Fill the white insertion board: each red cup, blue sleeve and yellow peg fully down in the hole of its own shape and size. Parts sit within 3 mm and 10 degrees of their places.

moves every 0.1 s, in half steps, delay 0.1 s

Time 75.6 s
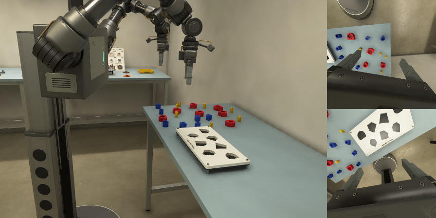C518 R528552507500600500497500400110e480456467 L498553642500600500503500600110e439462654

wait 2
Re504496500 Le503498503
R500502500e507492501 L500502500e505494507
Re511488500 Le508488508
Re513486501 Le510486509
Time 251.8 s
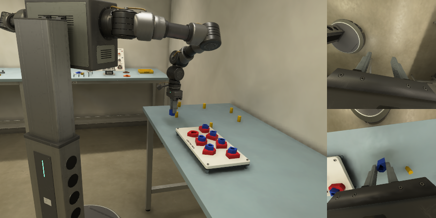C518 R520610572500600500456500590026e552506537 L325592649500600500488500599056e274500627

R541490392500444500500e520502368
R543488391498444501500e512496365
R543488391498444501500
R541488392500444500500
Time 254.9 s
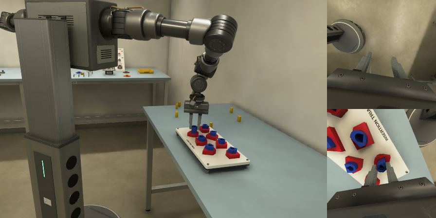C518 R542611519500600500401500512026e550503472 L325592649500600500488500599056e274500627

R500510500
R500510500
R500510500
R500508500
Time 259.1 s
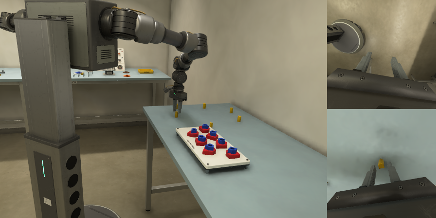C518 R526622604499600500437500577031e541519556 L325592649500600500488500599056e274501627

hold
hold
R500498500500500500481
hold
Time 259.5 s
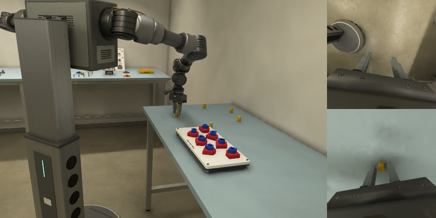C518 R526623604500600500437500578031e541520556 L325592649500600500488500599056e274501627

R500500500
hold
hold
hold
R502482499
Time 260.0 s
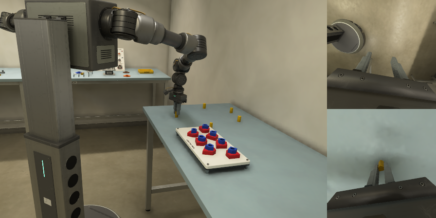C518 R526623604500600500437500578015e541520556 L325592649500600500488500599056e274501627

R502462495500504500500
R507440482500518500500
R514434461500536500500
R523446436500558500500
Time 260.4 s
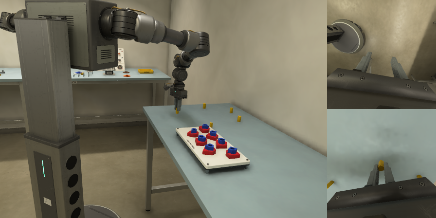C518 R527614602500600500444500583016e544516553 L325593649500600500488500599056e274501627

R530468416498574501500
R535484407498582501500e534486412
R537490406498584501500
R536490409500584500500
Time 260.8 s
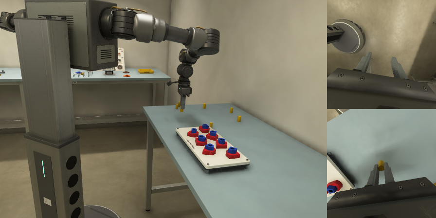C518 R533607585500600500494500600015e552512536 L325592649500600500488500599056e274500627

R533490408500586500500
R534488405500586500500
R536490405498586501500
R536490405500586500500
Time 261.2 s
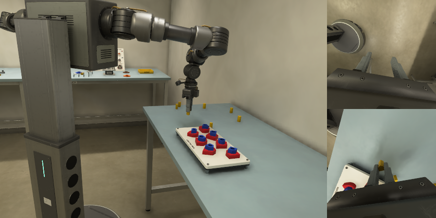C518 R541605563500600500560500580015e557509511 L325592649500600500488500599056e274500627

R535490407500586500500
R535490407501584502500
R535488407501586502500
R534488405500586500500
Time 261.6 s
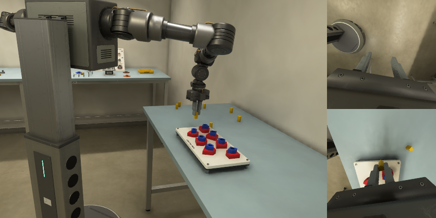C518 R549603543500600501595500530015e555506489 L325592649500600500488500599056e274500627

R535490407500584500500
R534490405498586501500
R535490407498584501500
R536490409500584500500
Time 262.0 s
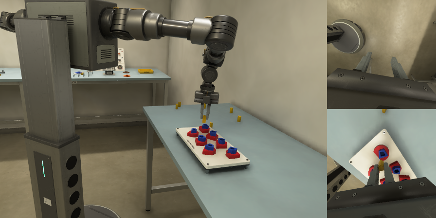C518 R556601524500600500595500470015e551500472 L325592649500600500488500599056e274500627

R535488407500586500500e465478426 Le502500499
R535488407500586500500e466480430
R535490407500584500500e464484435
R535490407499584498500
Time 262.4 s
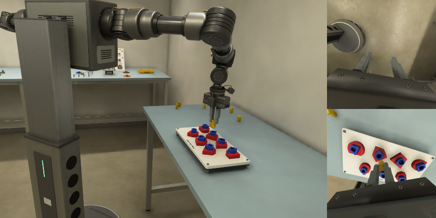C518 R564598505500600500559500419015e543496458 L325592649500600500488500599056e275500627

R535490407499584498500
R533488408500584500500
R532490411500582500500
R530494416500576500500e474500470
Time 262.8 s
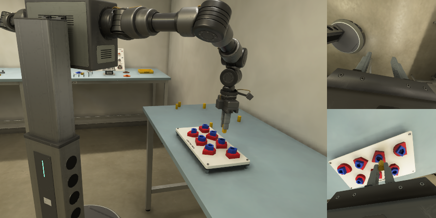C518 R571596485500600500502500400015e536493448 L325592649500600500488500599056e275500627

R529500425499568498500e479506476
R523514441499554498500
R515528459500538500500
R510530478500522500500
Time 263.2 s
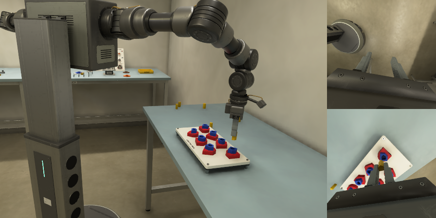C518 R575598473500600500465500406015e533494445 L325592649500600500488500599056e275500627

R505526491
R501514497499502498500
R500506500
R497500499500500500500
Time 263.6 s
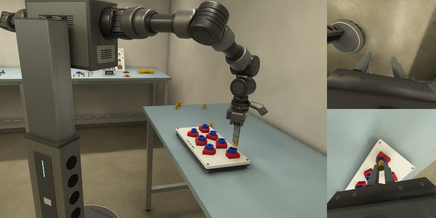C518 R577602471501600500458500409015e535495446 L325592649500600500488500599056e275500627

R498500501
hold
hold
R500502500
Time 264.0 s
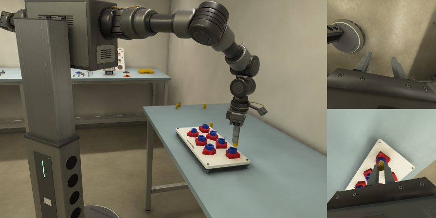C518 R576603471500600500459500409015e535495446 L325592649500600500488500599056e275500627

R496504502
R494504502
R494506502
R494508502
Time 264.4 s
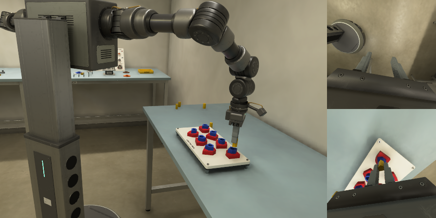C518 R576603472500600500459500409015e535495446 L325592649500600500488500599056e275500627

R493508503
R493508503
R496508502500502500500
R498510501
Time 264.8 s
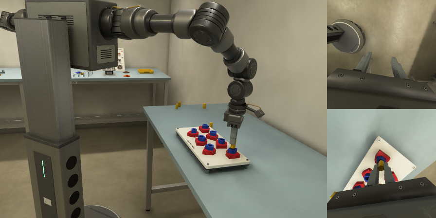C518 R574606472500600500458500409015e535496446 L325592649500600500488500599056e275500627

R500510500
R500510500
R500512500
R500510500
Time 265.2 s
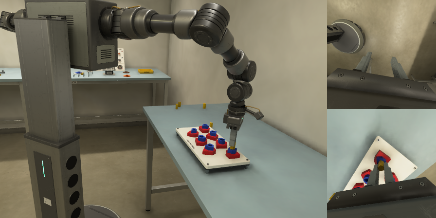C518 R574607472500600500458500409015e535496447 L325592649500600500488500599056e275500627

R500510500
R500510500
R501508502
R500506500
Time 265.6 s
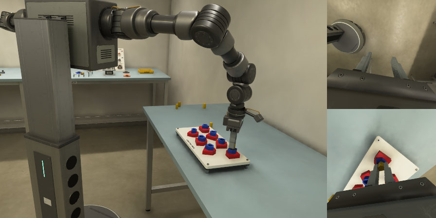C518 R574610472500600500458500409015e537497448 L325592649500600500488500599056e275500627

hold
hold
R499502498500500500510
hold
hold
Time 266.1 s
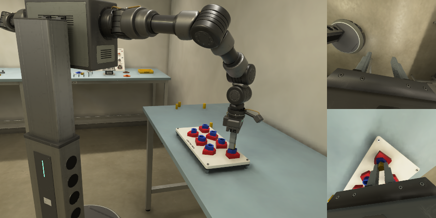C518 R574610472501600500458500409019e537497448 L325592649500600500488500599056e275500627

hold
R501496502
R500482500
R498468501500498500500
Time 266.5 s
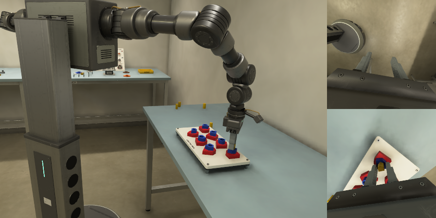C518 R574610472501600500458500409025e536497448 L325592649500600500488500599056e275500627

R498460510500490500500
R497462525500478500513
R499478548500458500500
R499494570498438501500
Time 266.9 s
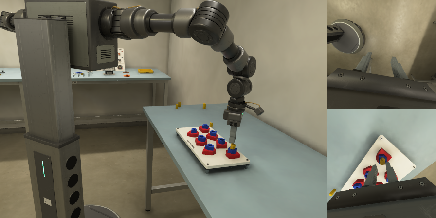C518 R574602475501600500468500405025e535494447 L325592649500600500488500599056e275500627

R499506585499424503500e536514544
R499510590501420502500
R498512594500418500500
R495512591500418500500
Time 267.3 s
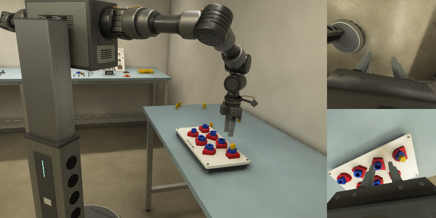C518 R574603493500600500522500403038e543497457 L325592649499600500488500599056e275500627

R496512593500418500500
R497512590500418500500
R498512592500416500500
R498512592500418500500
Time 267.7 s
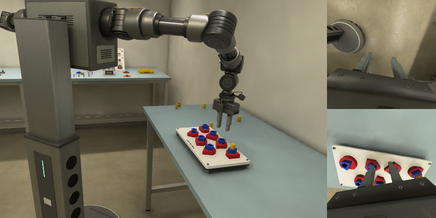C518 R573606512500600500574500432038e550501470 L325592649500600500488500599056e275500627

R498512592500418500500
R497512590500418500500
R497512590500418500500e519518577
R496512593500418500500e518512584
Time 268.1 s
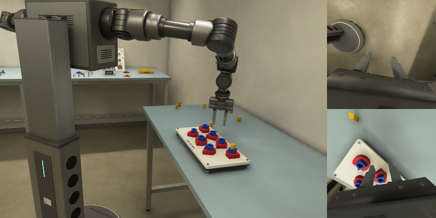C518 R572608529500600500598500478038e554504482 L325592649500600500488500599056e275500627

R497510590500420500500
R498510588500420500500
R497510580500426500500
R496512573502434499500
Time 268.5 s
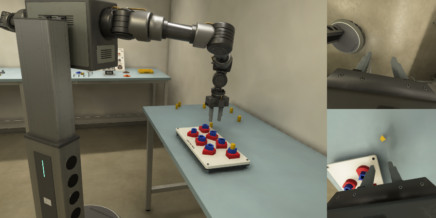C518 R571610548499600500593501536038e557507499 L325592649500600500488500599056e275500627

R499514559502446499500
R499516544500458500500
R498518527499474498500
R498516516499486498500
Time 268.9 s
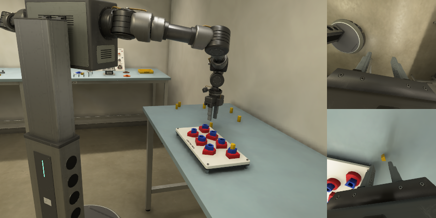C518 R571614562499600500569501572038e556510514 L325592649500600500488500599056e275500627

R500510504
R501504502
hold
R500500500
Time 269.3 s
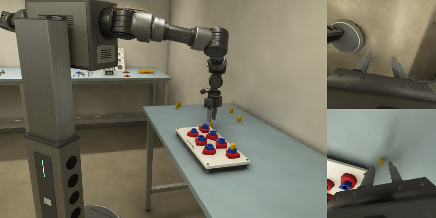C518 R571616563500600500566500575038e556511515 L325592649500600500488500599056e275500627

hold
hold
R500506500500500500488
R500516500
R500526500
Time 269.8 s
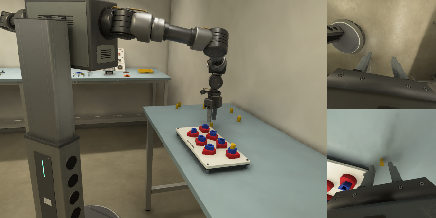C518 R571617563500600500567500575026e556512516 L325592649500600500488500599056e275500627

R500532500
R501526502
R502518499
hold
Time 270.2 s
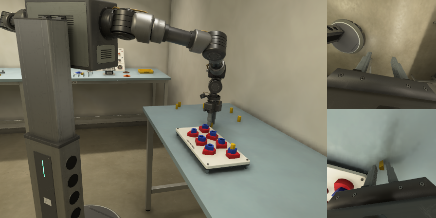C518 R571623563500600499567500575026e555515518 L325592649500600500488500599056e275500627

hold
hold
R500500500500502500483
hold
hold
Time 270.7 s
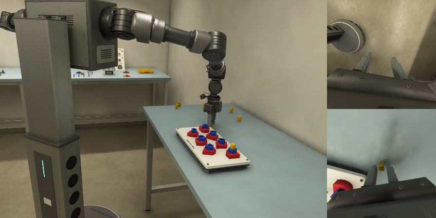C518 R571623563500600500567500574017e555515518 L325592649500600500488500599056e275500627

hold
hold
R500500500502498499497
hold
R499500498500500500500
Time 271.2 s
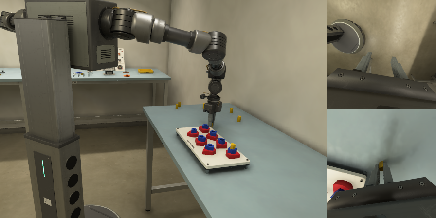C518 R571623563500600500567500575011e555515517 L325592649500600500488500599056e275500627

hold
hold
R500484500e503486497
R497466499500504500500e505474491
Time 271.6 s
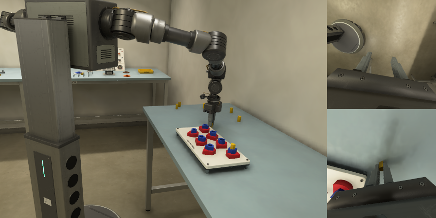C518 R571622563500600500567500574011e555514517 L325592649500600500488500599056e275500627

R491442489500514500500
R482428473501530502500
R468434450501550502500
R459450435500566500500
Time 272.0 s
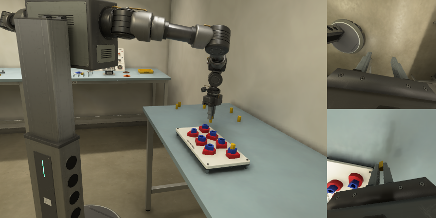C518 R567609558500600500581500559011e557507507 L325593649500600500488500599056e275500627

R455464428500576500500
R452472427500580500500
R451476425499580503500
R451476425499580503500
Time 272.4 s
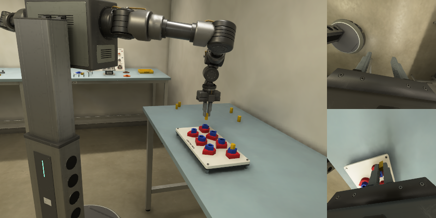C518 R558602543501600501600499507011e555504489 L325592649500600500488500599056e275500627

R451476425499578503500
R453476429500576500500
R457480434500572500500
R462490440500564500500
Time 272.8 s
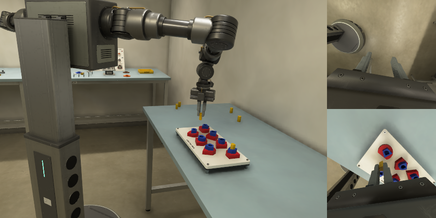C518 R548598528501600500589499454011e551501474 L325592649500600500488500599056e275500627

R469506452501550502500
R477520466499538503500
R488526481499522503500
R497524493
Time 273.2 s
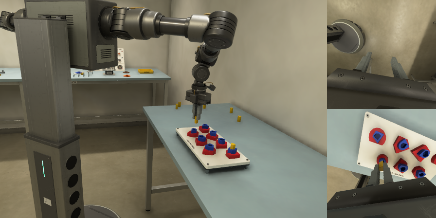C518 R543600520500600500573500431011e549499468 L325592649500600500488500599056e275500627

R499516498500502500500
hold
hold
hold
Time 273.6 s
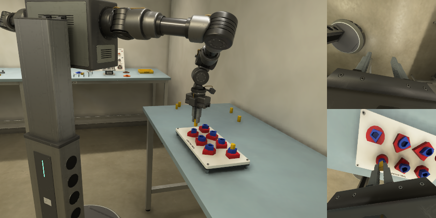C518 R543603520500600500571500430011e549500469 L325592649500600500488500599056e275500627

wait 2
R499502498
R498504496
R496506495
R496506495500498500500
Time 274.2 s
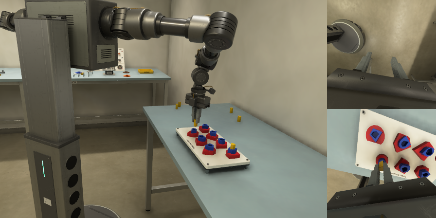C518 R543603519500600500571500430011e549500469 L325592649500600500488500599056e275500627

R496508495
R496508495
R496508495
R497510497
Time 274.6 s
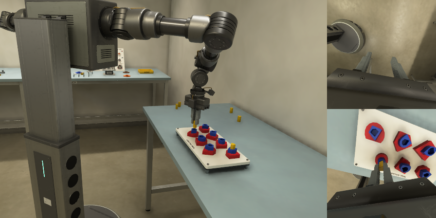C518 R542605518500600500572500430011e549500469 L325592649500600500488500599056e275500627

R499510498500498500500
R500510500
R500510500
R500510500
